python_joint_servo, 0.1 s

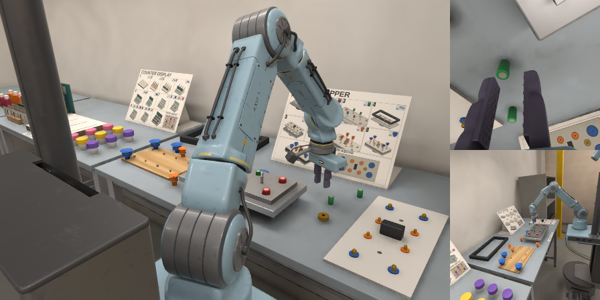R joints -20 40 -19 100 6 50 -2, 584 62 924, 1 0 -100, 34 94 0, 25. Torso joints 530. Base. Camera -245 -325 1370, 69 62 -37, 66 -75 -4
arm.servo_j([-0.350, 0.701, -0.340, 1.747, 0.099, 0.865, -0.041])
arm.gripper.move(0.025)
torso.move(0.530)
base.move(0.000, 0.000, 0.000)

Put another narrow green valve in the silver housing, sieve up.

arm.servo_j([-0.299, 0.736, -0.323, 1.745, 0.122, 0.821, -0.073])
